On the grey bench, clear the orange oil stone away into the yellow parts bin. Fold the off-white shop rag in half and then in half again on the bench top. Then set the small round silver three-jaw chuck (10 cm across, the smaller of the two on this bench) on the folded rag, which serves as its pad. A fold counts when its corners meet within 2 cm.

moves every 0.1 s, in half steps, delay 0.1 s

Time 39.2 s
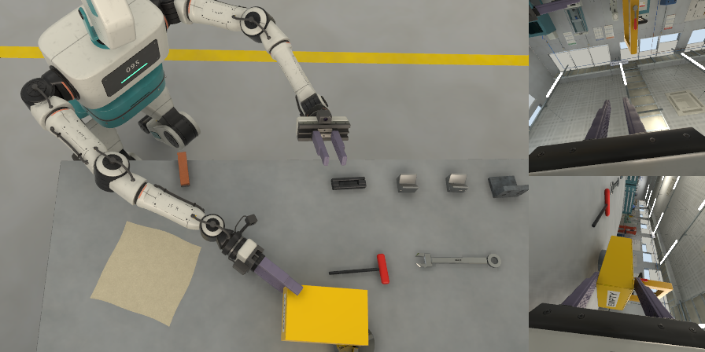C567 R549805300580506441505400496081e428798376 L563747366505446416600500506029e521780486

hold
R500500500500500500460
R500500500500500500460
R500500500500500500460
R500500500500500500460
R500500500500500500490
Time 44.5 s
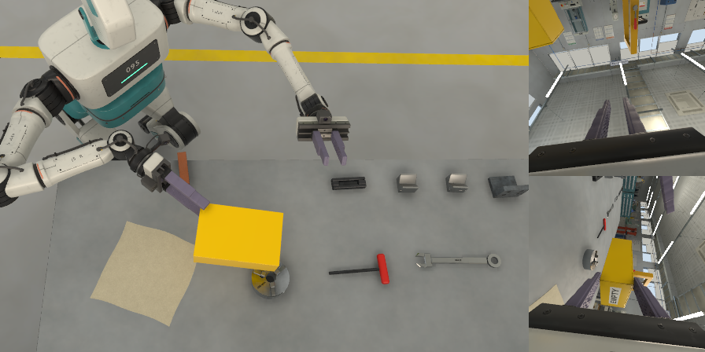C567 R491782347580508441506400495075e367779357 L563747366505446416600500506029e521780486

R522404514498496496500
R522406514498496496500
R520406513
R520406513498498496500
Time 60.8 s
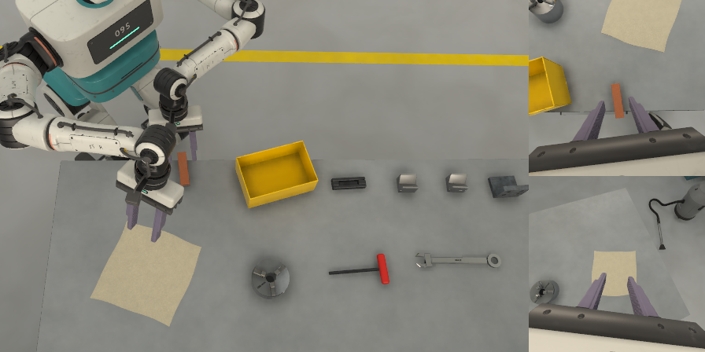C567 R457767327482592464411501545050e398723369 L471808391505596473401500484055e513753469

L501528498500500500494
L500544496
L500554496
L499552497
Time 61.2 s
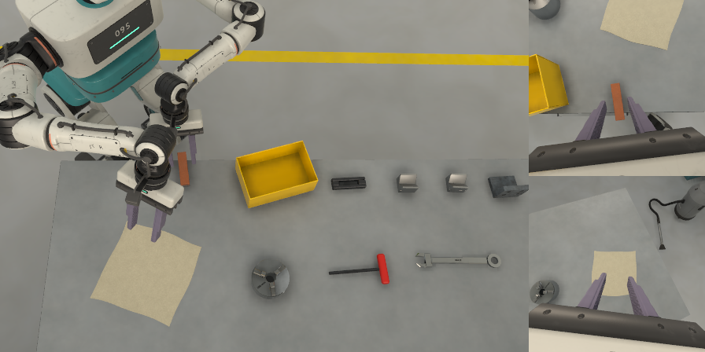C567 R457767327482592464411501545050e398723369 L471813390505596473401500484049e513756469

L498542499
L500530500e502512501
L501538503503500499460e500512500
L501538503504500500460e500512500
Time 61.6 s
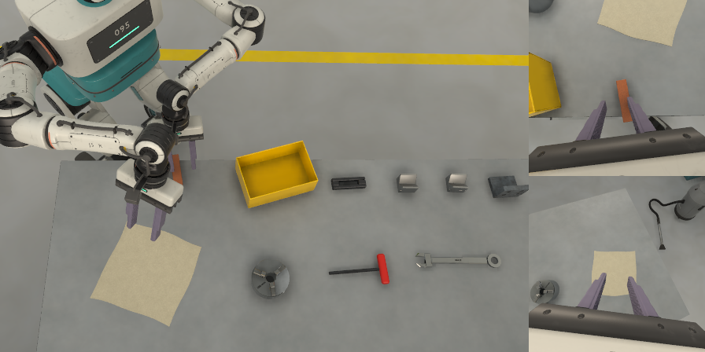C567 R457767328482591464411501545050e398722369 L471819390504596471401499484049e514760469

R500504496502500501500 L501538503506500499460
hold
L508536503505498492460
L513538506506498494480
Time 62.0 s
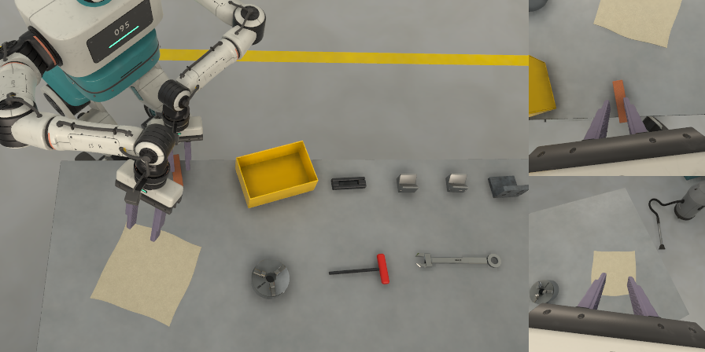C567 R457767328482592464411501546050e398723369 L470819389501596470401496484020e514760469

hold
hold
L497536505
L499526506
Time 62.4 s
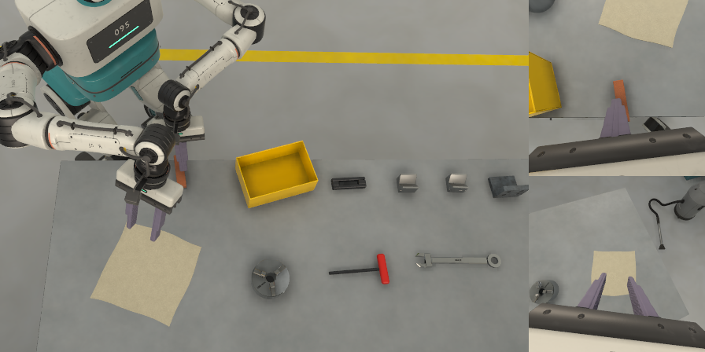C567 R457767328482592464411500545050e398723369 L472819389504596471401499483000e514760469

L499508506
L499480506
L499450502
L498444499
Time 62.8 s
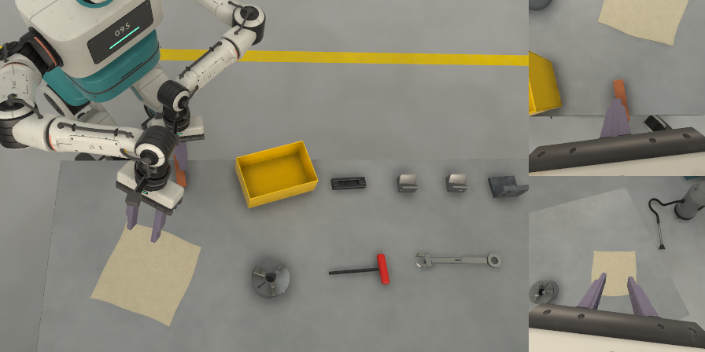C567 R457767327482592464411500545050e398723369 L471818390504596473401499484000e513759469

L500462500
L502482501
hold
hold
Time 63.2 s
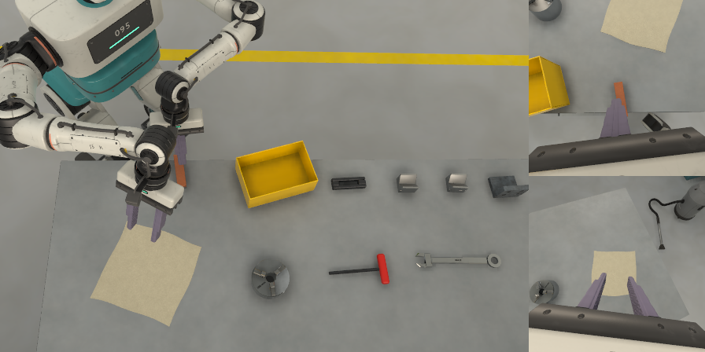C567 R457767327482592464411500545050e398722369 L471809390504596473401499484000e513754468

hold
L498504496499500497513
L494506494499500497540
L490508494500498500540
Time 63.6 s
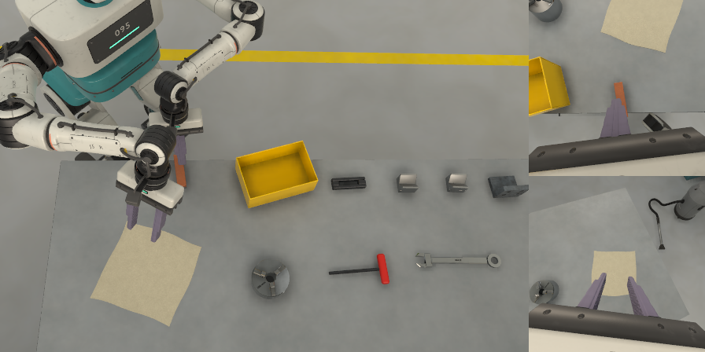C567 R457767327482592464411500545050e398722369 L471809389505596473401500484000e512754468

L490512494500496500540
L491510492498498499540
L494506494498498499530
hold
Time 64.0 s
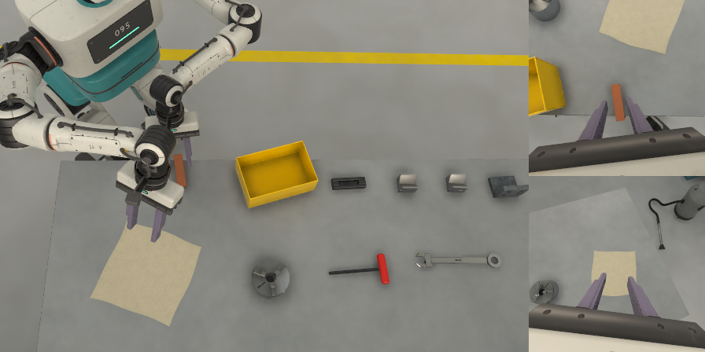C567 R457767327482592464411500545050e398722369 L469811388506596472402501482053e511755466

hold
hold
L499510502502500501497
L497522501502502501495
L497534501
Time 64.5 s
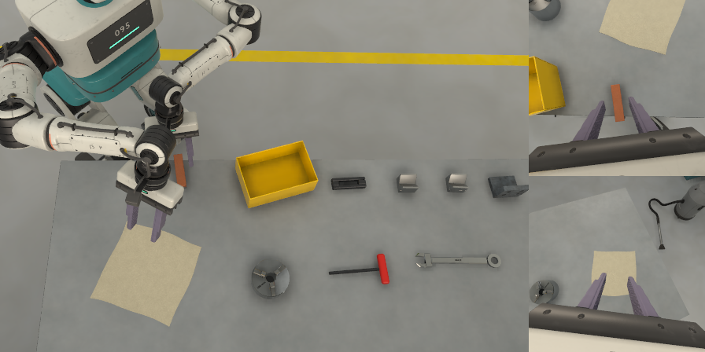C567 R457767327482592464411500545050e398722369 L469812388506596473402501481055e511756466

L499540502e502512501
L502538501
L502532501
L500524500
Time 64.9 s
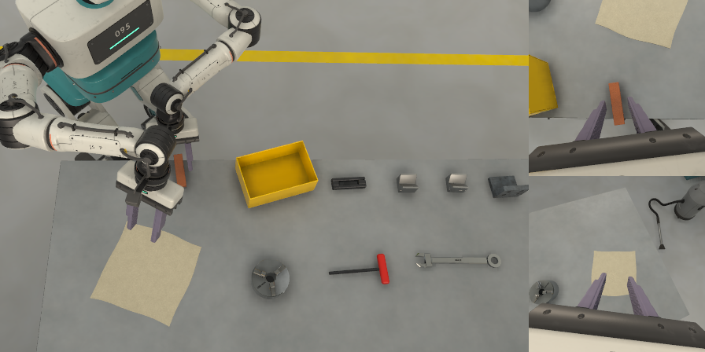C567 R457767327482592464411500545050e398723369 L469820388505596473402501482050e511759466

L499518502
hold
L500502500
hold
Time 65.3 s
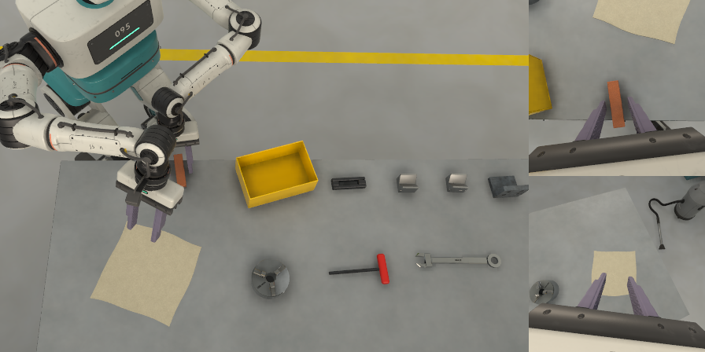C567 R457767327482592464411500545050e398723369 L469824388505596473402500482050e511761466

L501500498500500500460
L501500498500500500460
L500500500500500500460
hold
L500500500500500500469
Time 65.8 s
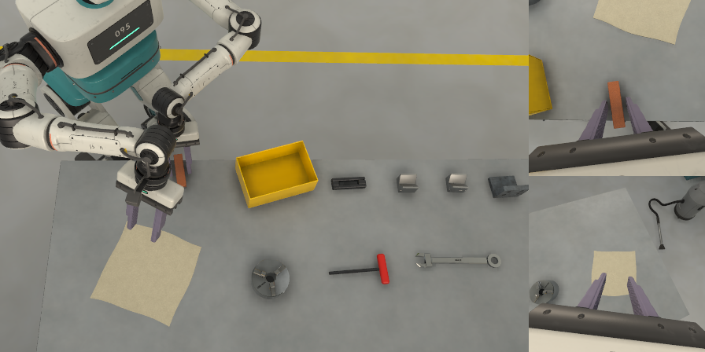C567 R457767327482592464411500545050e398723369 L469824388505596473402500482031e511761466

hold
L500492500
L500480500
L500460500
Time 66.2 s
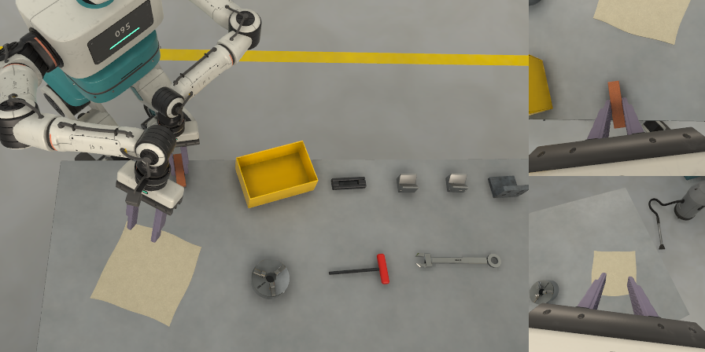C567 R457767327482592464411500545050e398723369 L469823388505596473402500482024e511761466

L500440500
L500438500
L500452500
L500472500
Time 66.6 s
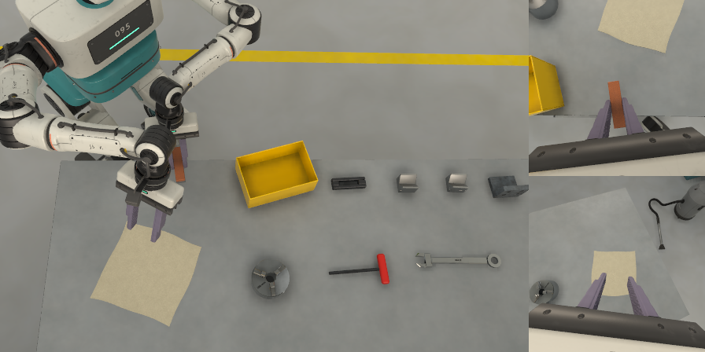C567 R457767327482592464411500545050e398723369 L469811388505596473402500482024e511756466

hold
hold
hold
hold
L513490498500494500500
